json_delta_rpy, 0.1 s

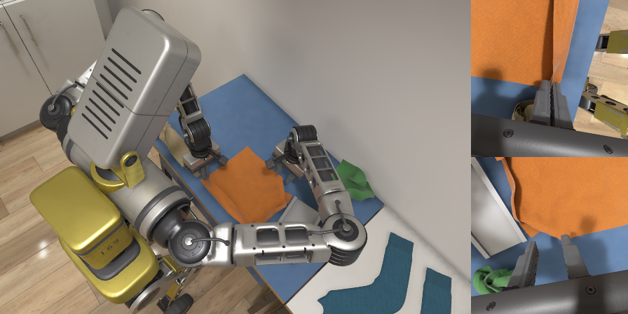R 440 -221 912, 0 0 -100, 9 100 0, 32. L 290 -22 838, -3 -21 -98, -99 13 0, 2. Base. Camera -84 -361 1789, 45 28 -85, 67 -73 11

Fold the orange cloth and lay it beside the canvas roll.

{"right": {"position": {"x": 0.9, "y": -2.0, "z": -4.1}, "rotation": {"roll": 0.0, "pitch": -0.1, "yaw": -2.0}, "grip": 0.20}, "left": {"grip": 0.05}}
